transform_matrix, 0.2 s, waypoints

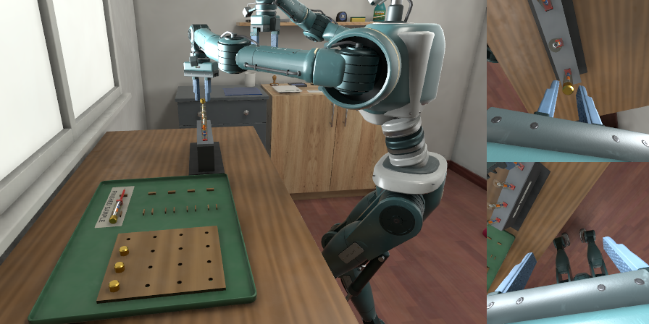R 417 -2 331, 0 0 -100, 0 -100 0, 110. L 608 97 187, 0 0 -100, 98 20 0, 30. Base. Camera -187 1048 442, 51 -77 -38, -84 -55 0
right matrix: 1.000 0.000 0.000 0.417 0.000 -1.000 0.000 -0.002 0.000 0.000 -1.000 0.331; gripper: 0.110
left matrix: -0.196 0.981 -0.001 0.608 0.981 0.196 0.001 0.097 0.001 -0.001 -1.000 0.187; gripper: 0.030
base: 0.000 0.000 0.000

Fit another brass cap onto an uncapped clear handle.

right matrix: 1.000 0.000 0.000 0.417 0.000 -1.000 0.000 -0.003 0.000 0.000 -1.000 0.331
left matrix: -0.196 0.981 0.000 0.605 0.981 0.196 0.000 0.105 0.000 0.000 -1.000 0.205
